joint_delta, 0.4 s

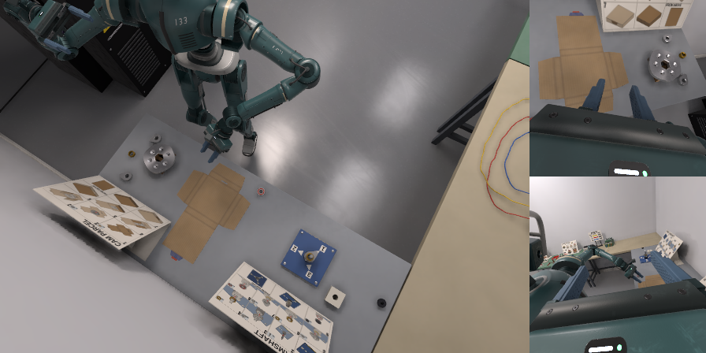R joints 57 47 0 122 -57 70 -4, 332 -150 596, 15 99 -7, 99 -15 -3, 110. L joints 75 73 -94 124 -124 35 28, 468 209 186, 57 -42 -70, -60 -80 0, 45. Torso joints 507. Base. Camera 784 608 1304, -25 -13 -96, -29 95 -5

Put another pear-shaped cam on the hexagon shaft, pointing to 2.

R500500499499499500499500 L500499500499501500499500 B498490500
